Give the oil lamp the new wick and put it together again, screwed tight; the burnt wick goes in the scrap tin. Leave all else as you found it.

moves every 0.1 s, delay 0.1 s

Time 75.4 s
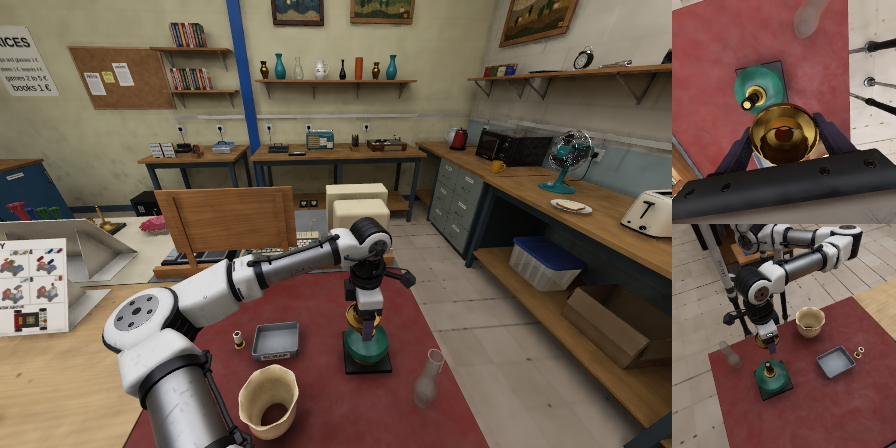C529 R517621343500600501515501401079e434576306

R491517473499484500500e485504483
R491524476499484500500
R491527478500484500500
R492528480500484500500
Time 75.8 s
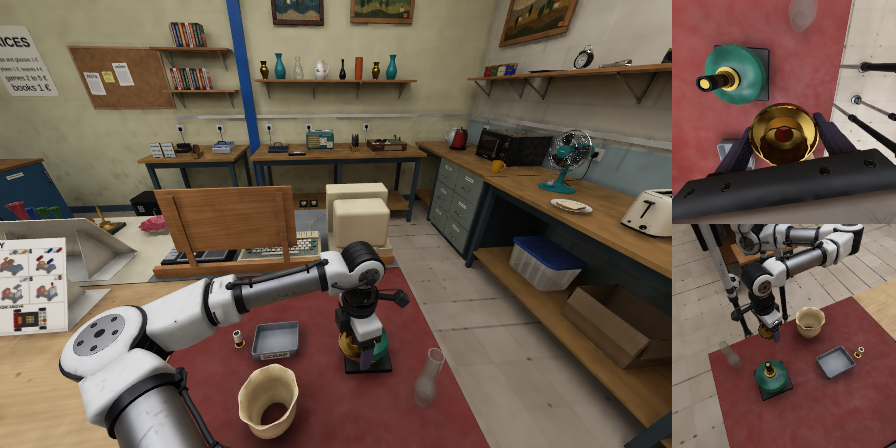C529 R514627333500600500536500407079e430578301

R494528482500486500500
R496529486500488500500
R497530492500491500500
R497531497500493500500
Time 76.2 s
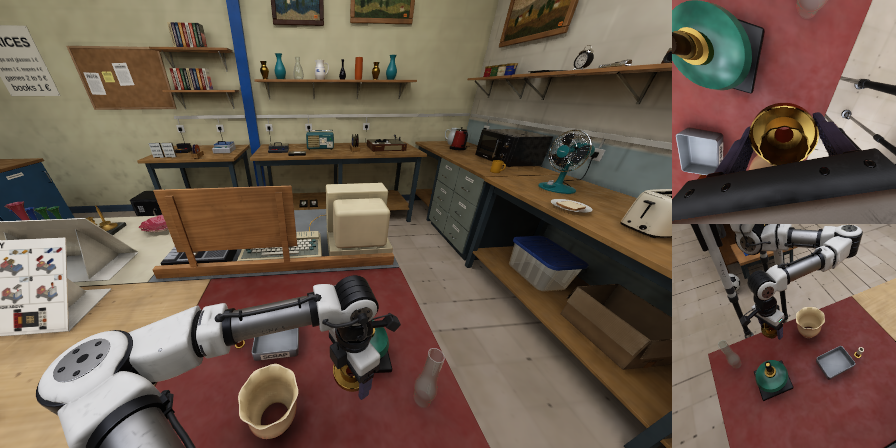C529 R511642325500600500557500418079e425586295

R498532500500494500500e498512497
R499533500500494500500
R500532499500495500500
R501529499500495500500
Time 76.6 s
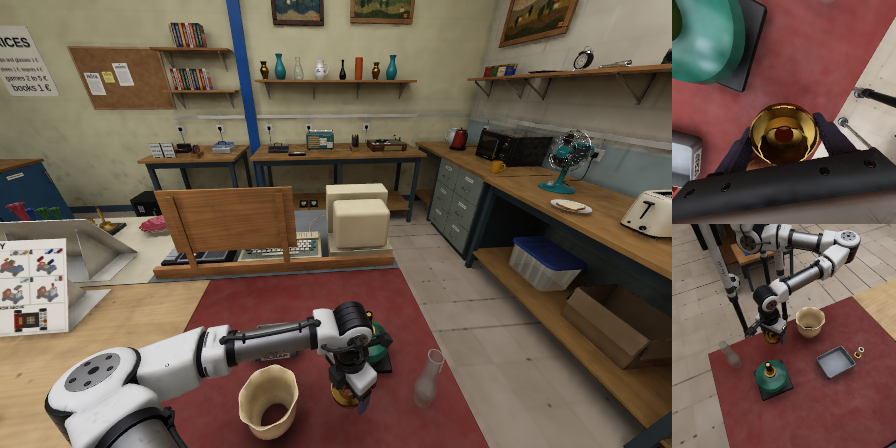C529 R510655325500600500563500422079e425591294

R500522500
R500515500500498500500
R500508500
R501504500
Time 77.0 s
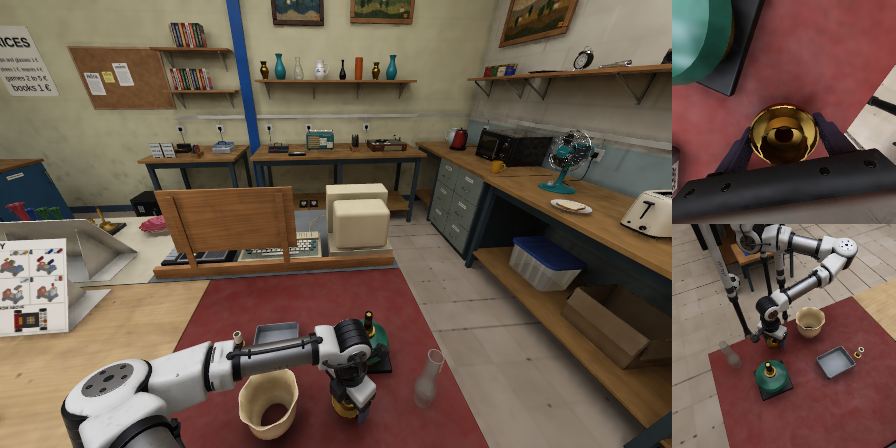C529 R510666324500600500567500426079e426598294

R501503500
R500504499
R500503499
R500502500
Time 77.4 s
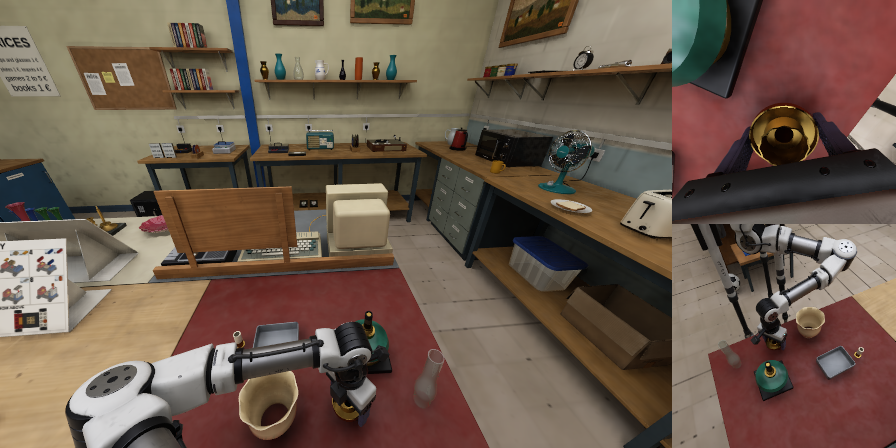C529 R511667324500600500567500426079e426599294

hold
hold
R500501501
R500502501
R500503501
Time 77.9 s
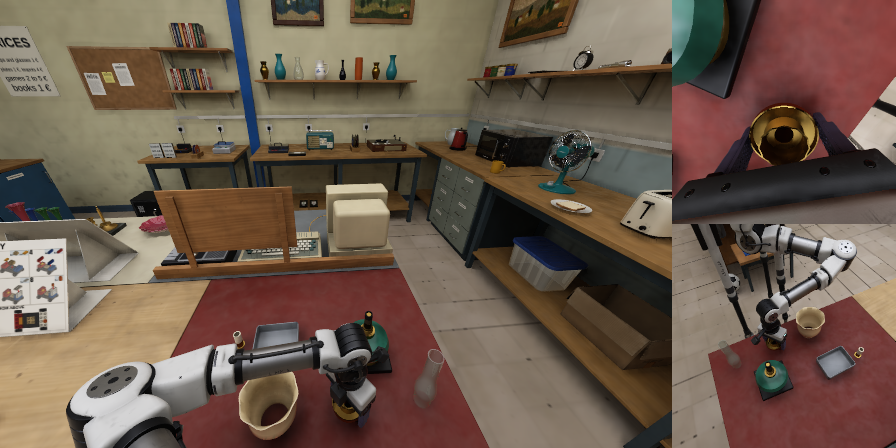C529 R511668324500600500567500426079e426599294

hold
R499504501
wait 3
R499503501501500500518
hold
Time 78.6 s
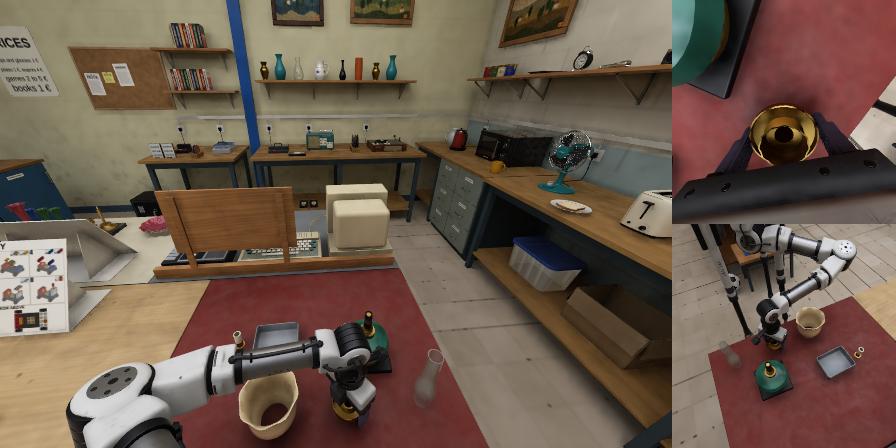C529 R511668325500600500567499426079e426599294

R499502501
hold
hold
hold
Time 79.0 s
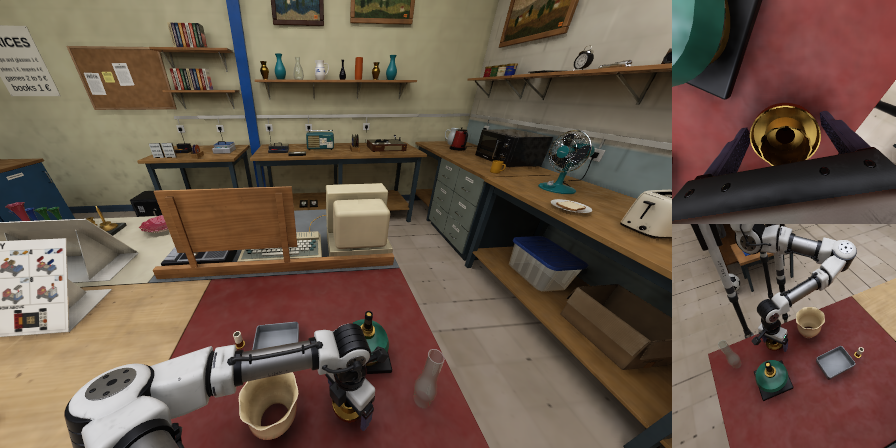C529 R510668325500600500567500426097e426599293

R500499500
R500494500
R500487499
R500480500e499487502
R500476502
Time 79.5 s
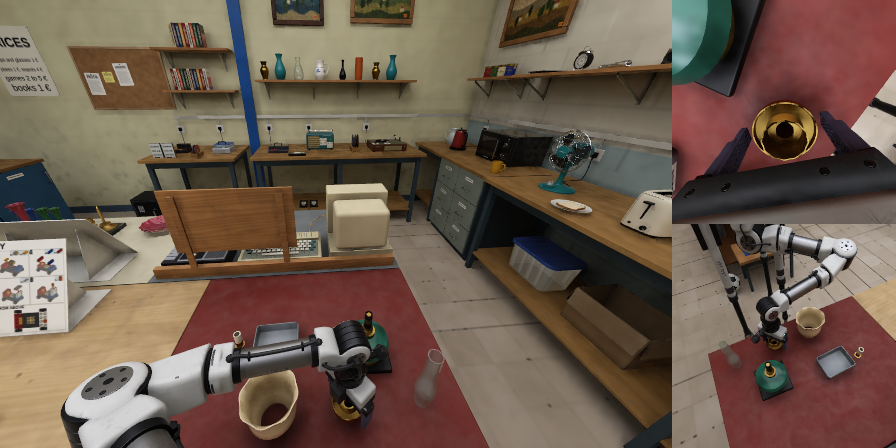C529 R511664324501600501567500426097e426598293

R499474502
R500473501499499500497
R501471502499497500507
R502471504500495500500
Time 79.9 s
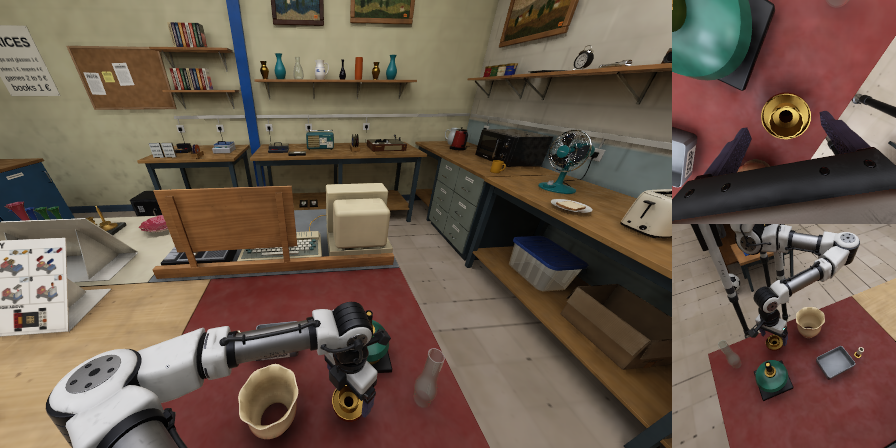C529 R511650325500600500569500427097e425590294

R502481503500496500500
hold
hold
hold
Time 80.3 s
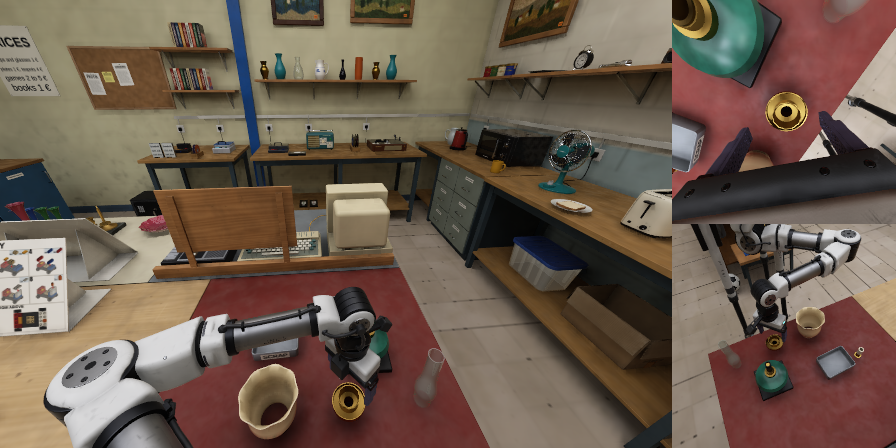C529 R511645326500600500571500430094e426588295

hold
hold
R501485506500494500492e503489504
R503470511500488500485
R505464514500485500500
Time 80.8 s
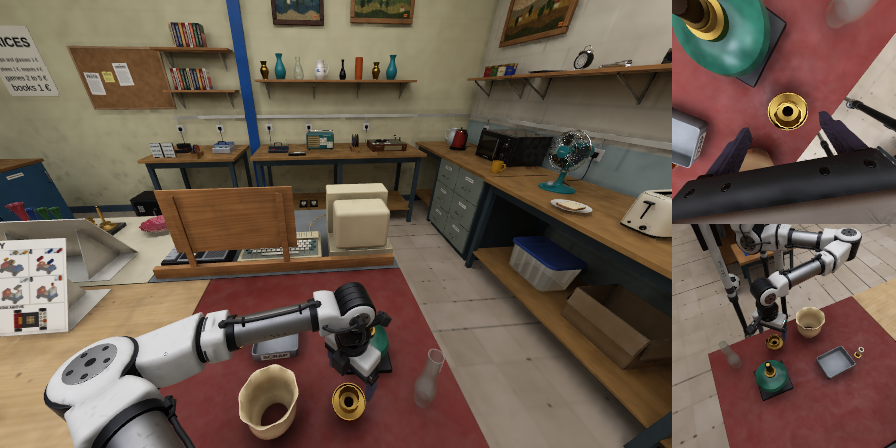C529 R511642328501600500575500434094e426587296

R506467515500485500478
R507474518500485500500
R509481521500484500494
R509486524500484500500e514486515
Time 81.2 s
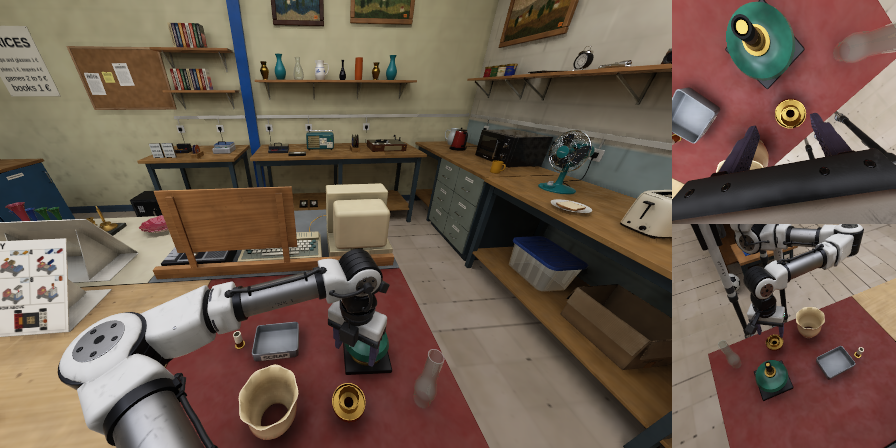C529 R514629335501600500588500453066e430579301

R509489525500484500493
R510491526500484500500
R511491527500484500494
R511494527500484500500
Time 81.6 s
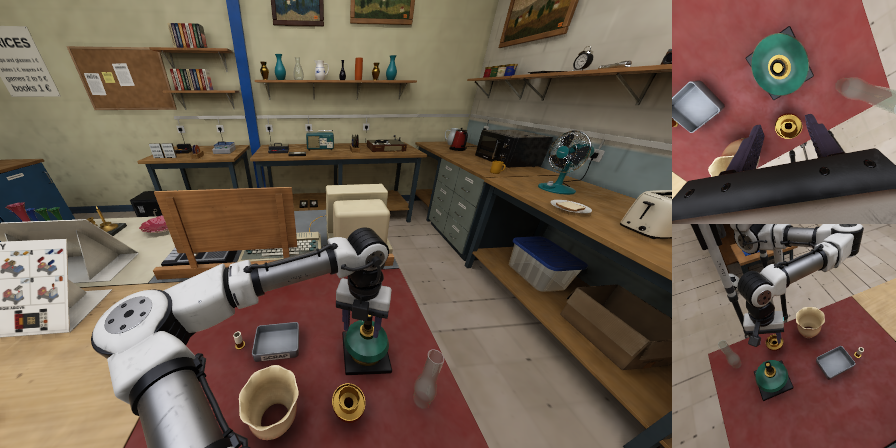C529 R518624346500600500597500476053e436575307

R511497527500484500494
R510500526501484500500e516494513
R509502524501484500500
R508503520501487500500
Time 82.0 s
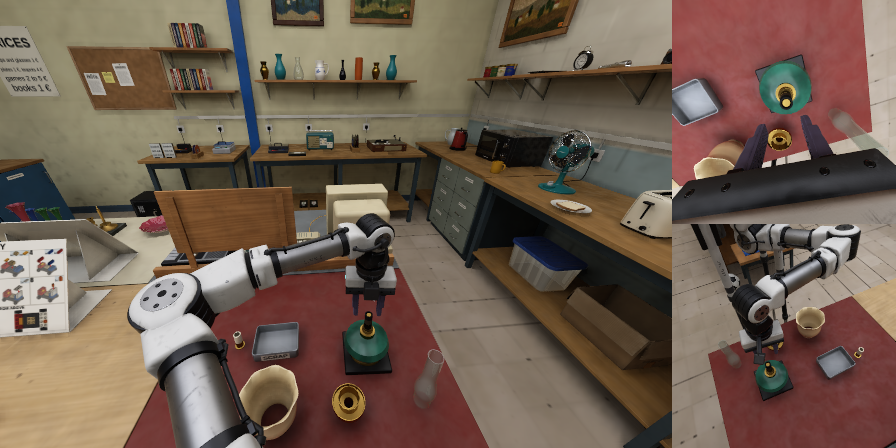C529 R523623359500600500600500503047e445572315

R506503514500491500500
R503502507
R501501502500499500503
hold
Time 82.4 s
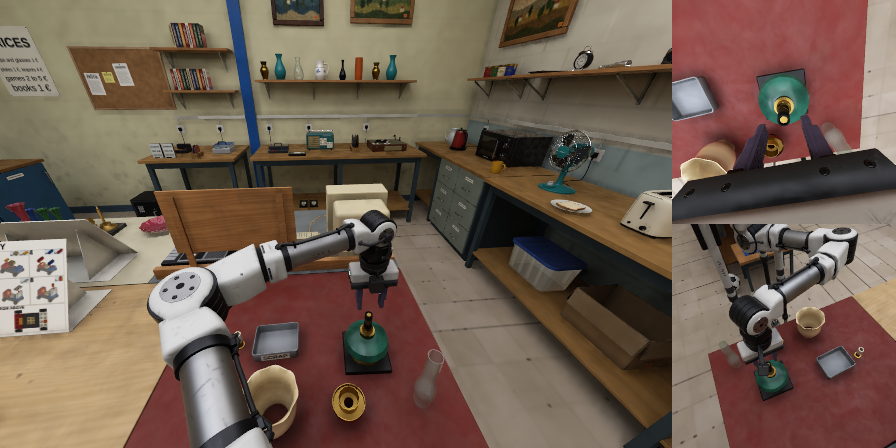C529 R525624363500600500599500512047e447573317

hold
hold
R500500500501500500503
R500500500500500500495
hold
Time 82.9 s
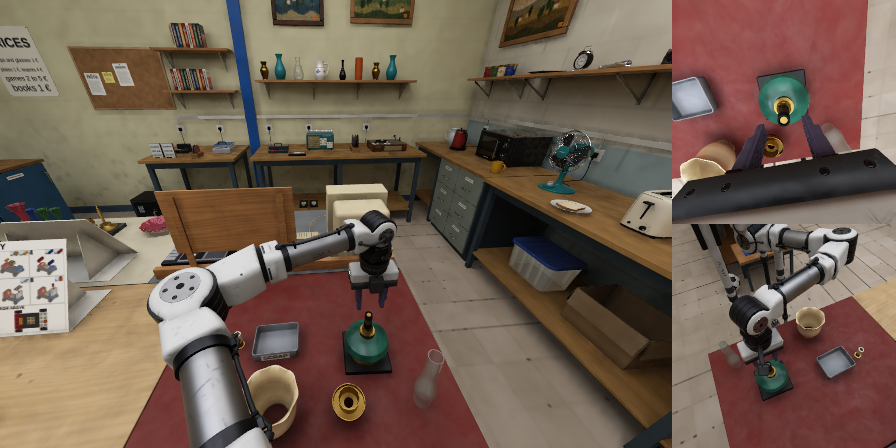C529 R525624363500600500599500512050e447573317

hold
R500504499500500500504
R500509498500500500507
R500513498
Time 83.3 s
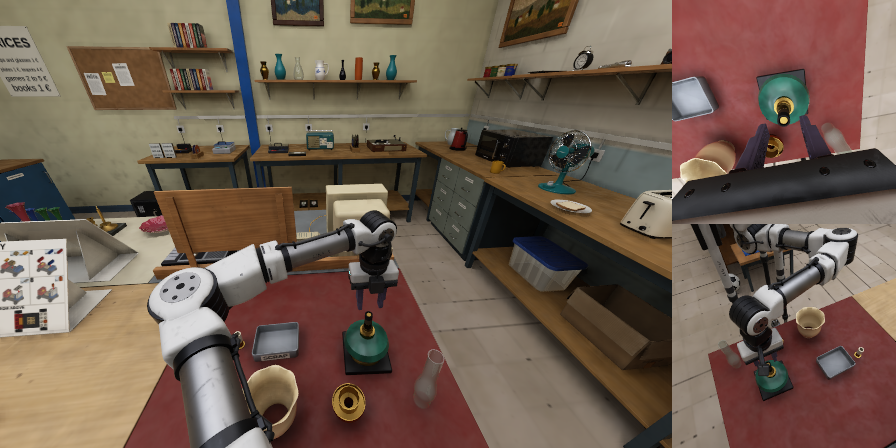C529 R525625363500600500599500512044e447573317

R499515498
R499517498
R499518498500500500496
R500517499
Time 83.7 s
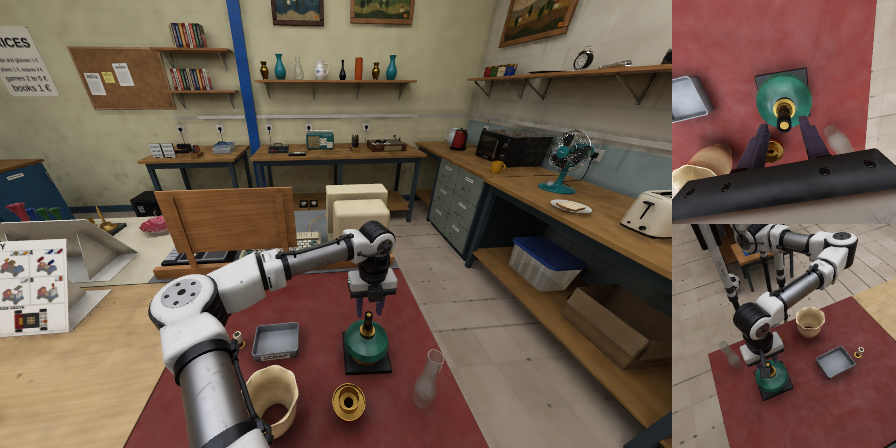C529 R525632361500600500599500512038e446578317

R499516499
R499513498
R499509498
hold
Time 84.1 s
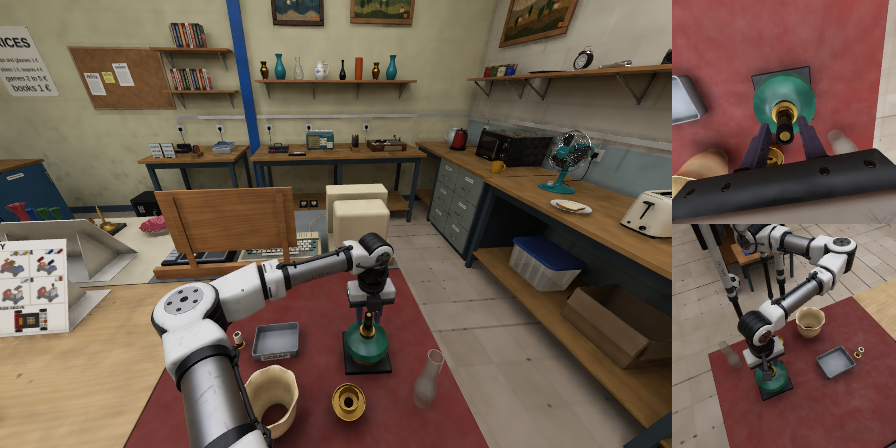C529 R524638361500600500599500512038e446581317

R500501500500500500503
hold
hold
R500500500500500500496
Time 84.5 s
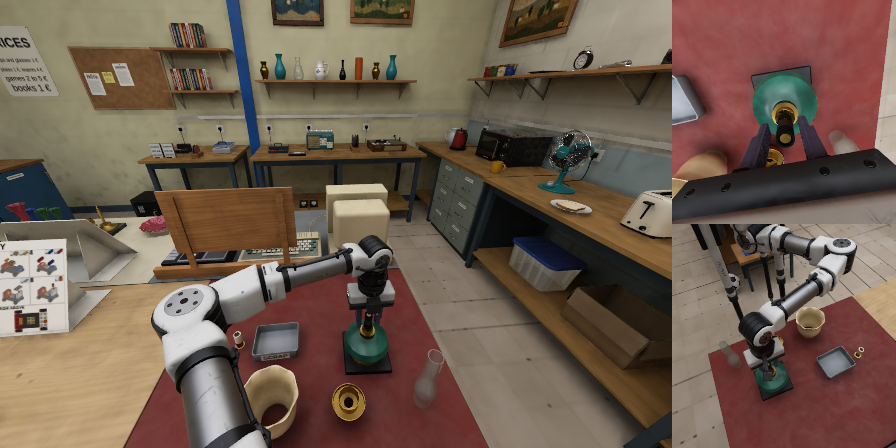C529 R524639361500600500599500512041e445581317

hold
hold
R501499501
R502498502500500500496
R502499502
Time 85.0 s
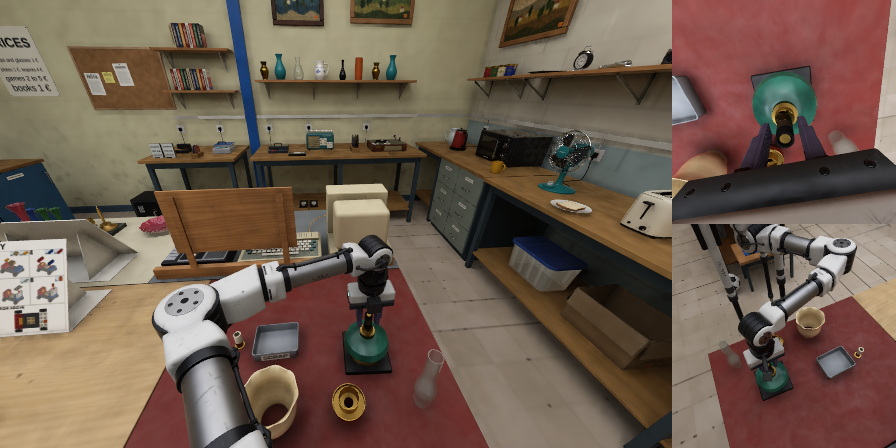C529 R525639361500600500599500512033e446581317

R501500501500500500496
hold
R500500500500500500496
hold
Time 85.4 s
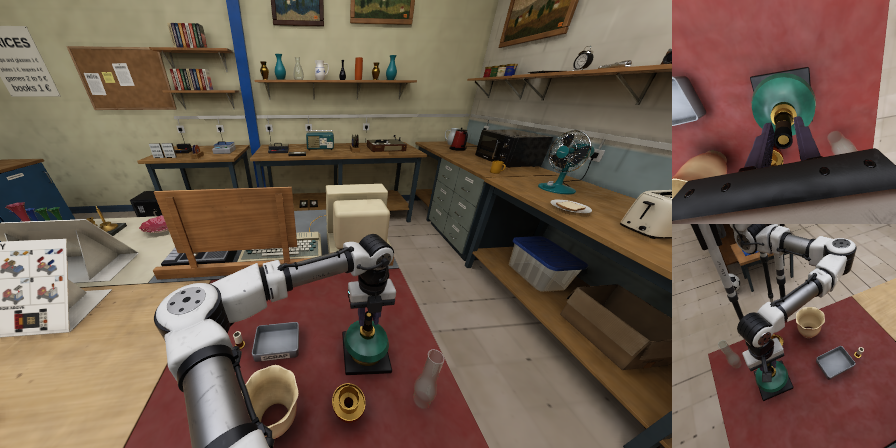C529 R525639361500600500599500512025e446581317

R500500500500500500496
hold
R500500500500500500496
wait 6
R500501500
hold
hold
R500500500
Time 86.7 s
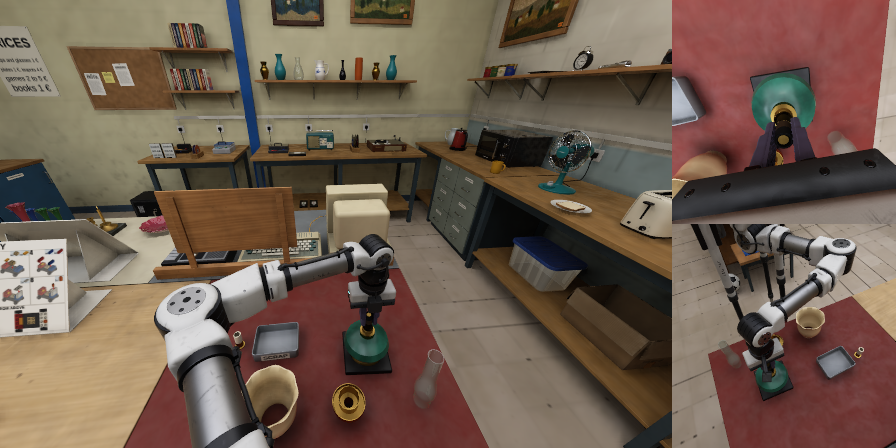C529 R525639362500600500599500512021e446581317

R499499500
R499497500
R500496500
R500496500
R500496500
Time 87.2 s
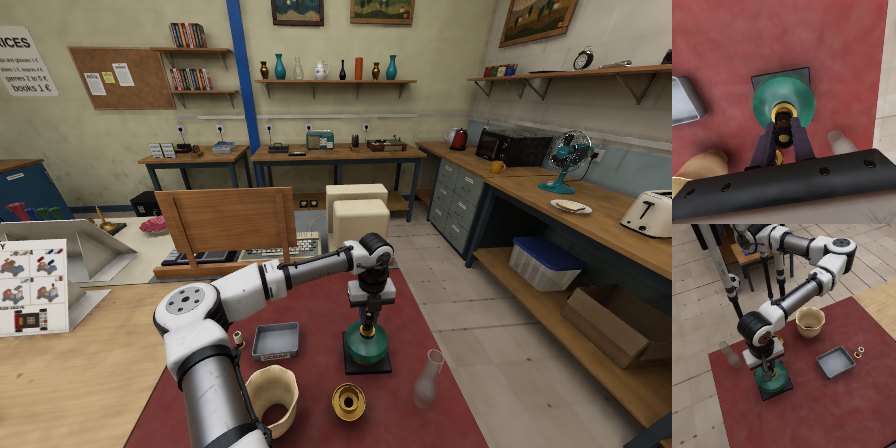C529 R525637361500600500599500512021e446581317

R500494500
R500491500
R500489500
R500488500
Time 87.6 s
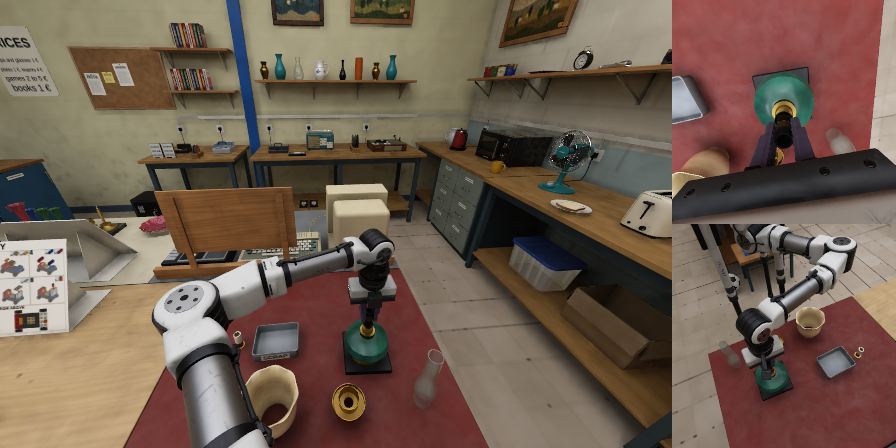C529 R525635361500600500599500512021e446580317

R500488500
R501487500
R500487500
R499487500e499491498
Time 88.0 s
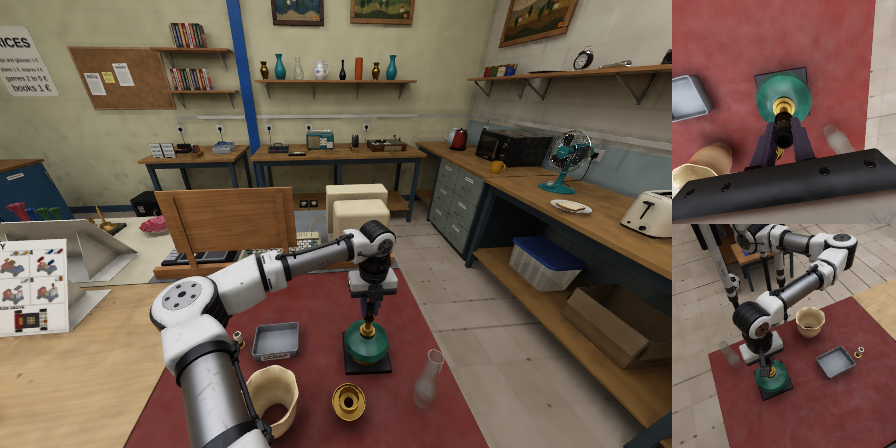C529 R525628361500600500599500512021e446577317

R499488500
R500488500
R501490500
R501493500
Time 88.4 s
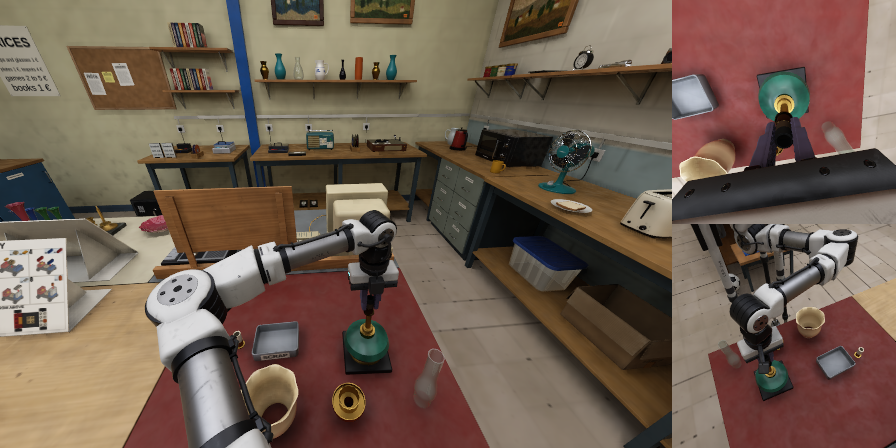C529 R525623361500600500599500512021e447574317

R500496500
hold
hold
hold
R492502501
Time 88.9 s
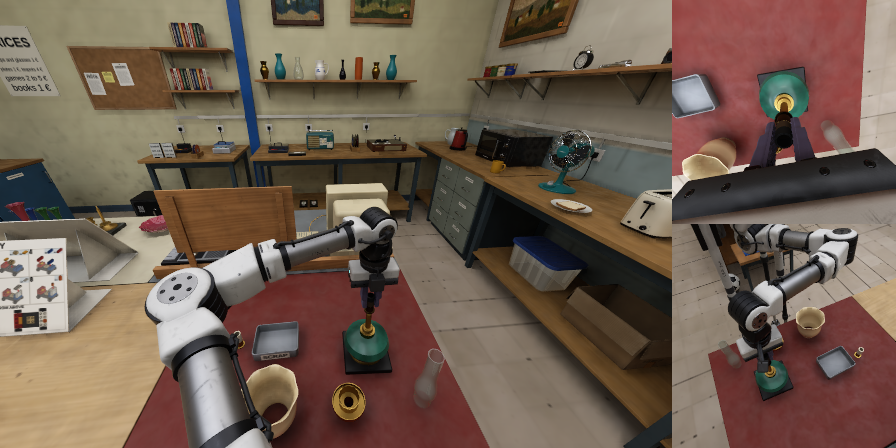C529 R525622361500600500599500512021e447573317

R483502502
R473502503
R465503503
R461502503
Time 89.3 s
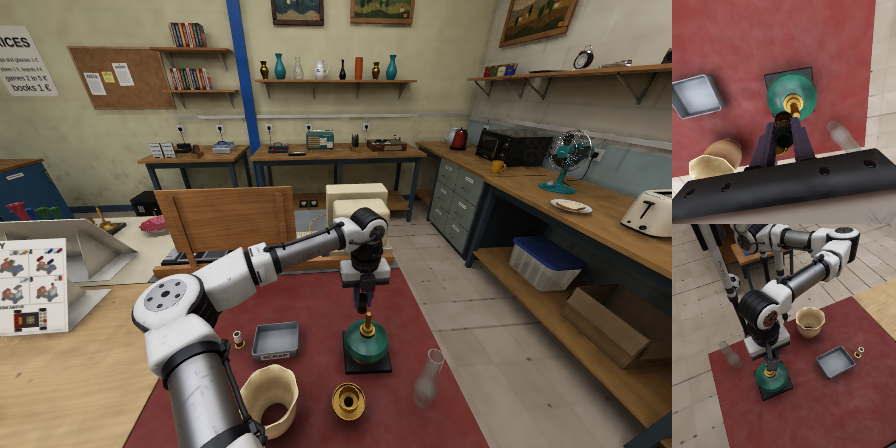C529 R516623362500600500599500512021e440575311

R461501504
R462503504
R463507504e483504480
R466512504
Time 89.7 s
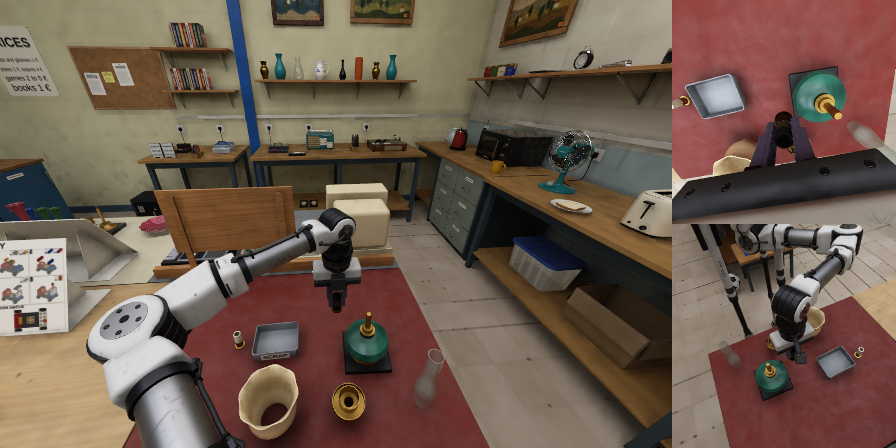C529 R501624364500600500599500512021e434577305

R468515504
R467518504
R466520502e486511482
R465519502
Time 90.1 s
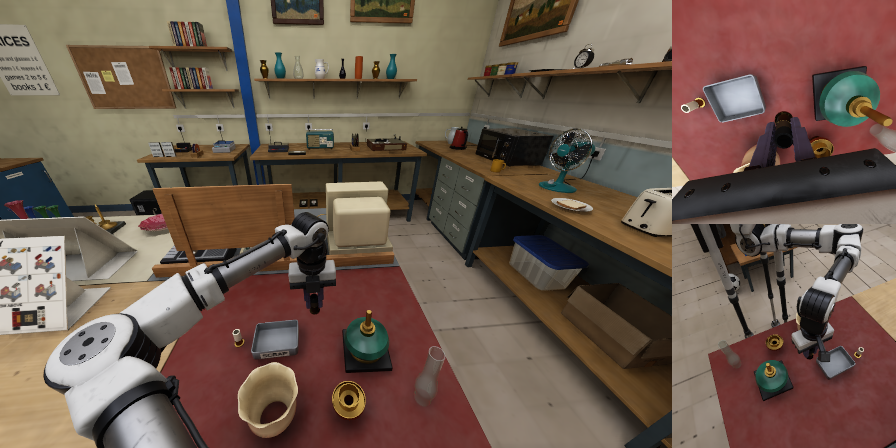C529 R485629366500600500599500512021e426580296

R465518503
R466519504e491509485
R467519504
R469520503
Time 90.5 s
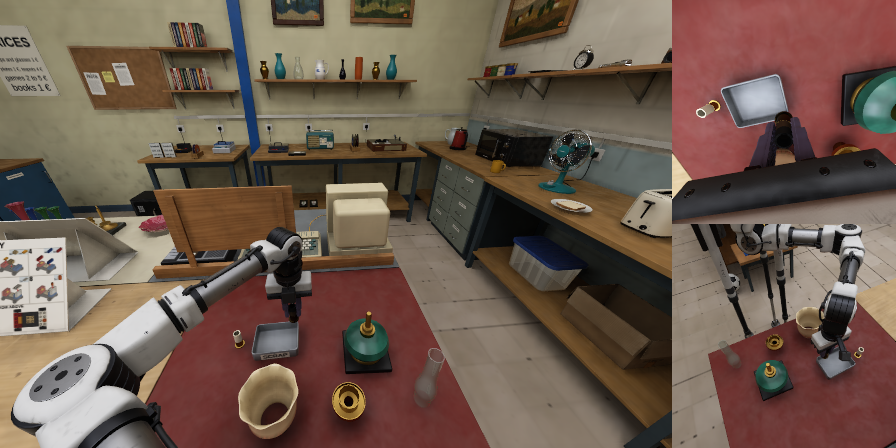C529 R470638367500600500599500512021e422584289

R472521503
R478524503e496509492
R487525503
R494526501
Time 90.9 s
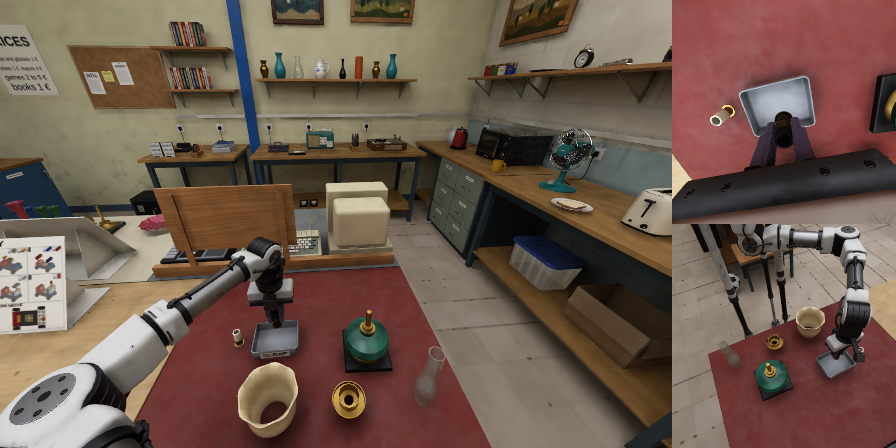C529 R460645368500600500599500512021e421587287

R499526500
R500525500
R501524500
R501518500e501507499
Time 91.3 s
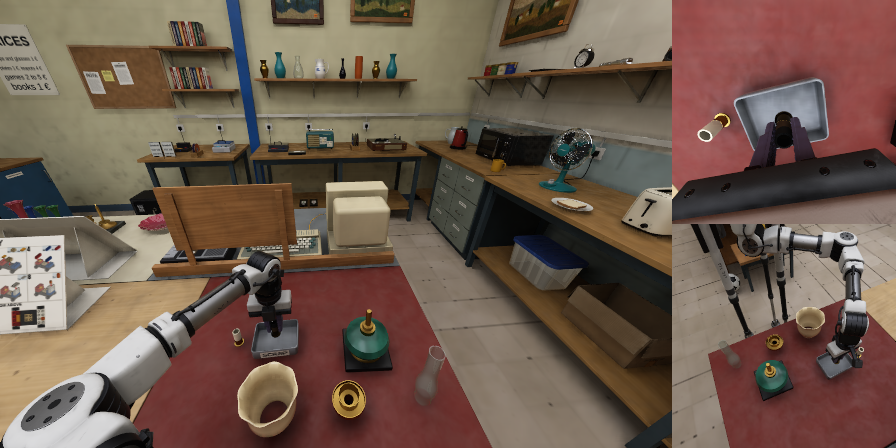C529 R458658368500600500599500512021e421595286

R501512500
R500507500
R500506499
R500504499
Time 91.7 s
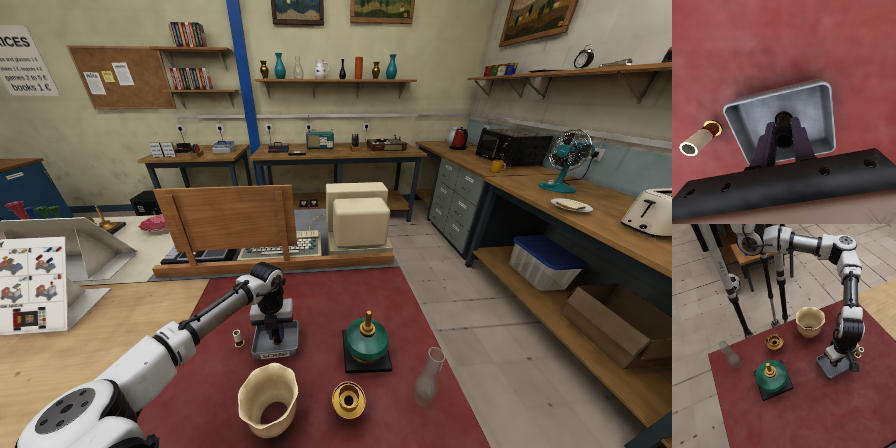C529 R458664368500600500599500512021e421597286

hold
R500502500
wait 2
R500502500500500500523
hold
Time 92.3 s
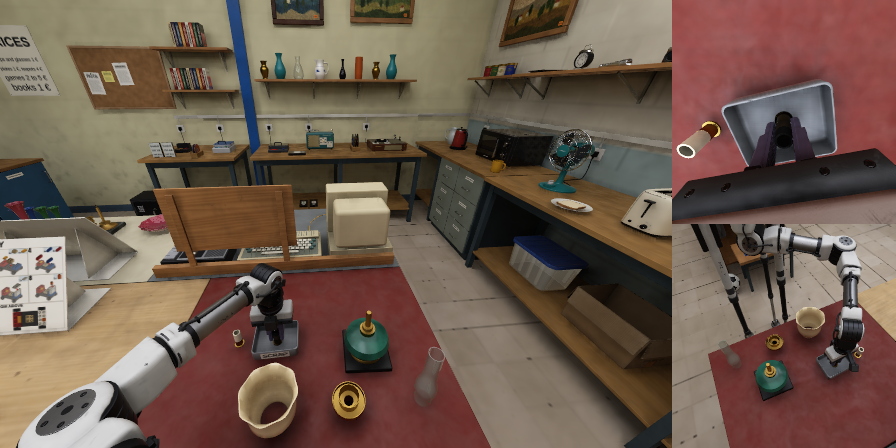C529 R458664368500600500599500512021e421597286

hold
hold
hold
hold
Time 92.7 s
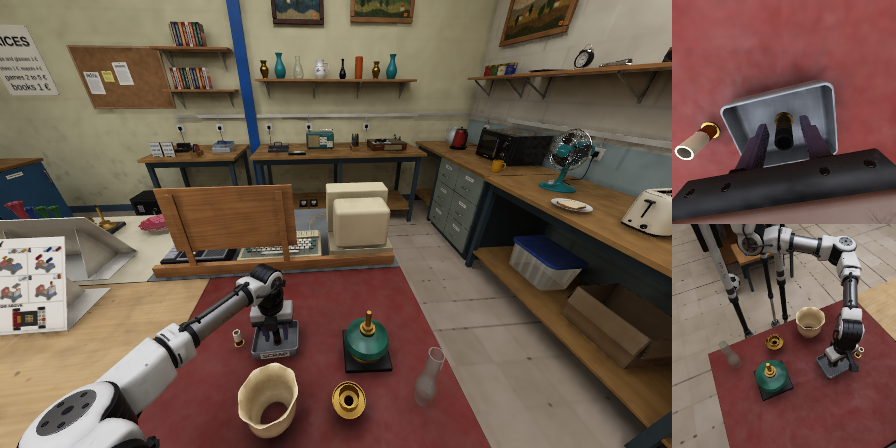C529 R458665368500600500599500512044e421598286

R500497500
R500493500
R500488500
R499483500
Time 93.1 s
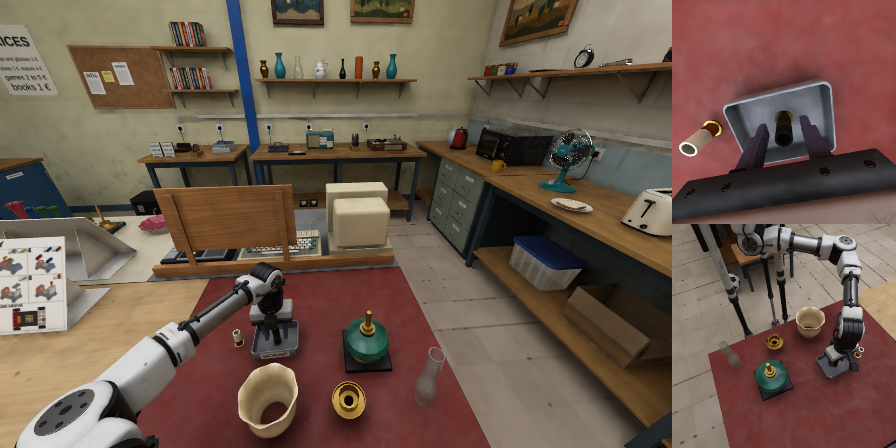C529 R458663368500600500599500512044e421597286

R500480500e498488499
R500479499
R500481499
R500486499
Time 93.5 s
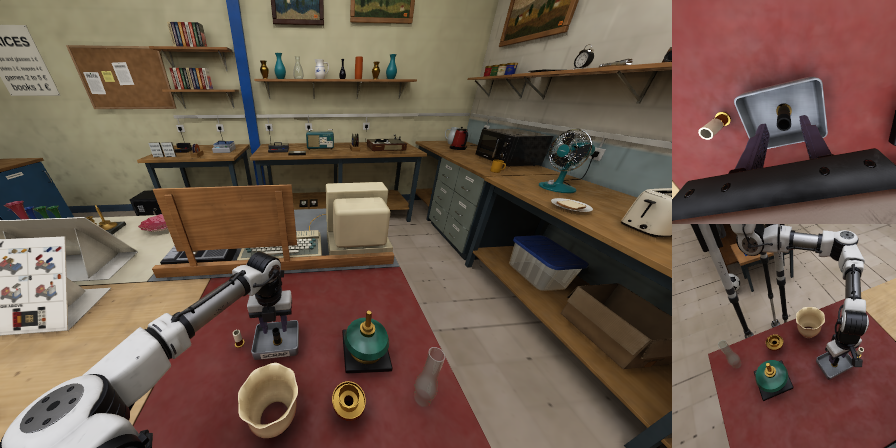C529 R458654368500600500599500512044e421593286

R500491500
R500496500
hold
hold
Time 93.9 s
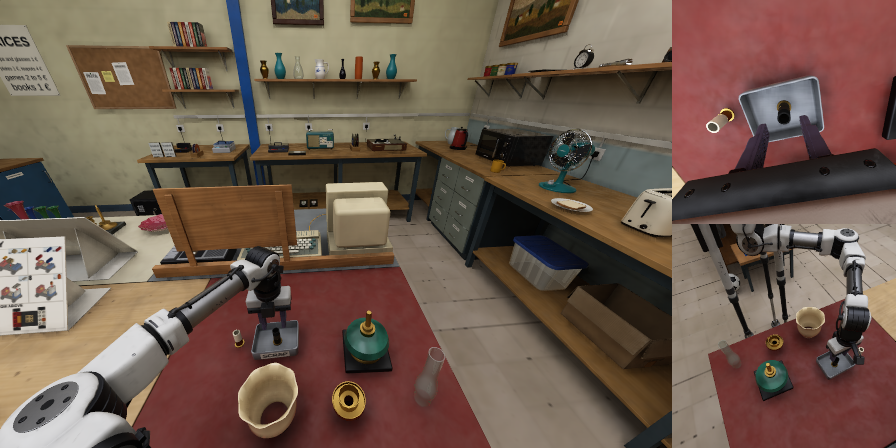C529 R458651368500600500599500512044e420591286

R494500501
R487500501
R478500499e495497490
R472500498
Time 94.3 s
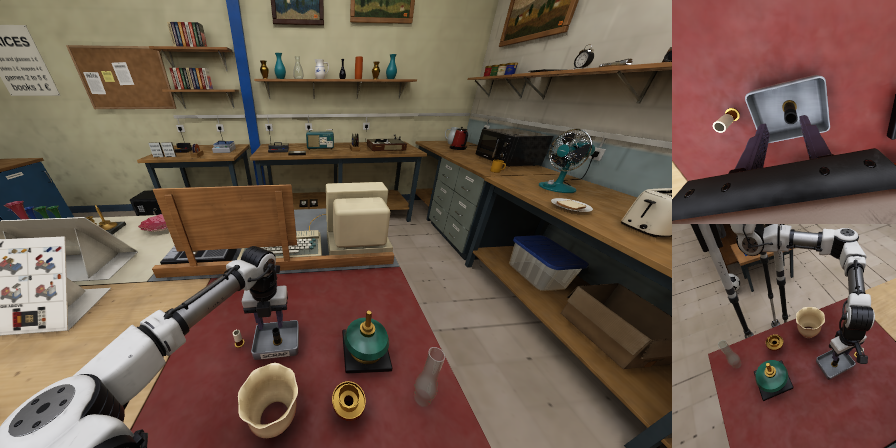C529 R455651368500600500599500512044e420591285

R469500498
R468500498
R469500498
R471500498e496497490
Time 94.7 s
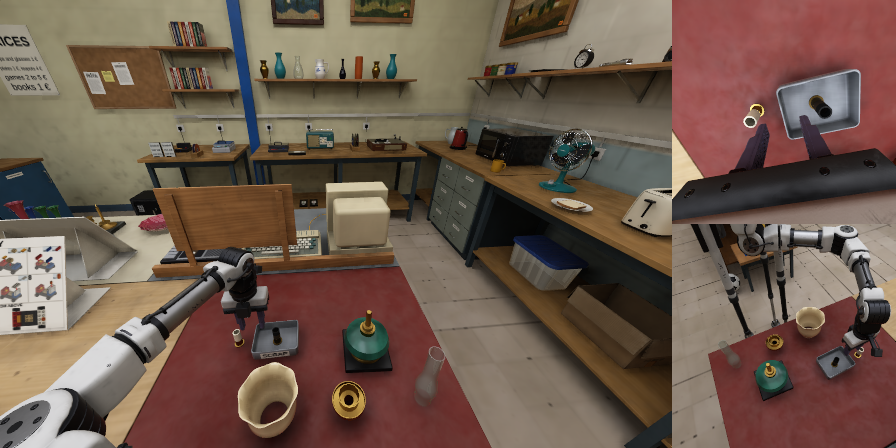C529 R441650367500600500599500512044e418590280

R477502499
R482505500
R488508500
R493509500
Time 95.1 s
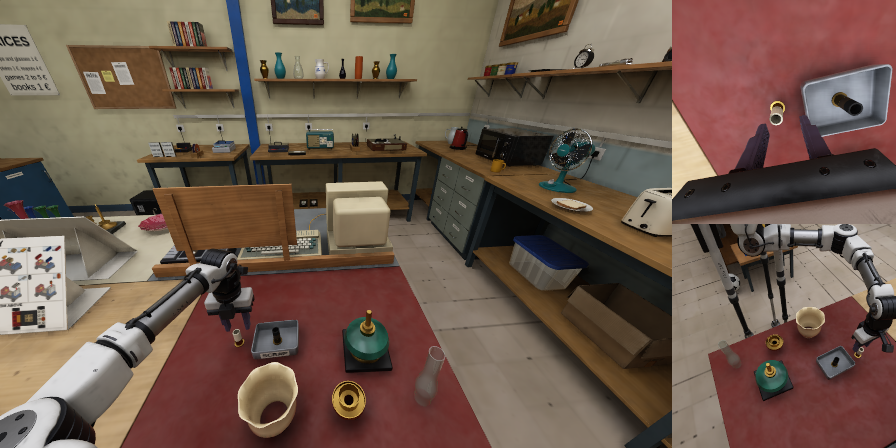C529 R432652367500600500599500512044e417590278

R496508500
R498507500
R499504500
hold
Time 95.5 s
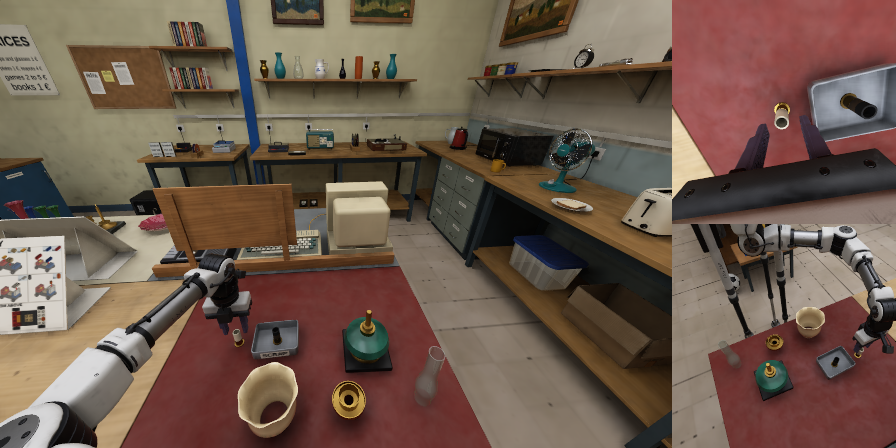C529 R430655366500600500599500512044e417592277

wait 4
R500499500
hold
hold
hold
R500502500
